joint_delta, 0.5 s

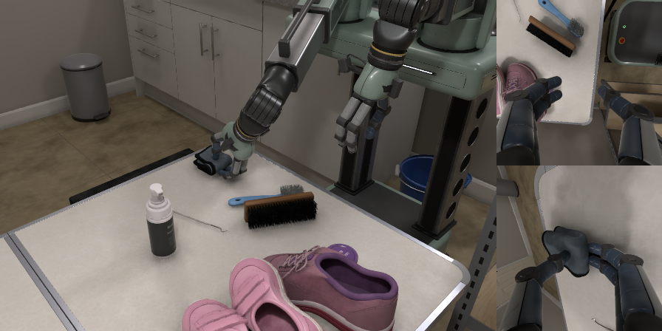R joints -24 74 187 -32 -90 -61, 581 -78 26, 0 -59 -81, 0 81 -59, 25, tips 0 -22 146, 12 21 147, -12 20 147. L joints 14 96 43 9 -95 -13, 510 248 204, 5 -14 -99, -100 0 -5, 53, tips 0 36 146, 12 -34 147, -12 -34 147. Torso joints 586. Camera 1168 659 615, -57 -62 -54, -74 68 0

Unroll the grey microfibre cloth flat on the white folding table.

R584532459712600391510t500495499i500505500m500506499 Lt500500500i500500500m500500500
